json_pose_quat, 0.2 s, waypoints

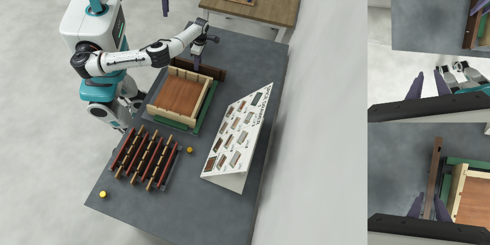R 523 23 61, 0 0 -100, -33 -94 0, 35. L 331 301 196, 0 0 -100, -9 -100 0, 34. Base. Camera 483 -911 1021, -2 50 -86, 100 4 0
{"right": {"position": [0.523, 0.023, 0.061], "rotation": [0.001, -0.986, 0.167, 0.002], "gripper": 0.035}, "left": {"position": [0.331, 0.301, 0.196], "rotation": [0.002, 0.999, -0.044, 0.001], "gripper": 0.034}, "base": [0.000, 0.000, 0.000]}

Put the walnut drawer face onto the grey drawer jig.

{"right": {"position": [0.522, 0.024, 0.059]}, "base": [0.000, 0.000, 0.001]}
